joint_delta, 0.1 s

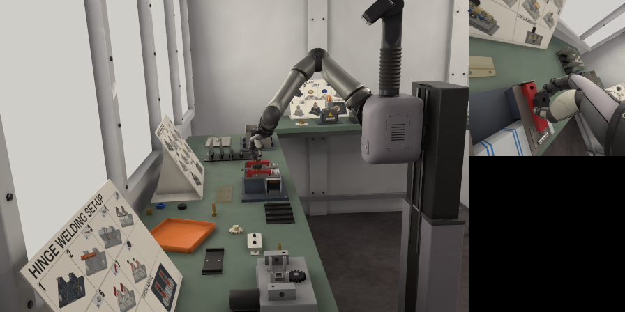R joints 145 31 17 116 -95 -61 125, 481 -251 964, 0 1 -100, 50 -87 -1, 24, tips 13 20 104, 21 57 105, 6 57 105, -8 36 47. Torso joints 772. Base. Camera 508 1406 1403, 4 -97 -25, -100 -2 -5

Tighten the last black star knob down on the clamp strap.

R420430544361704352664485t506535484i497482494m498483492r500500500 T499 B500500500
